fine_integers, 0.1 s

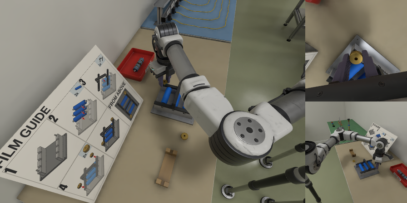R 710 -7 69, 0 0 -100, -61 -79 0, 26. Base. Camera 590 429 576, 22 -52 -82, -94 -33 -4
70981,-672,6927,29728,-10091,32,2629,0,0,0

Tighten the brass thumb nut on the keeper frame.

70984,-655,6927,29741,-10046,29,3729,-6,11,0
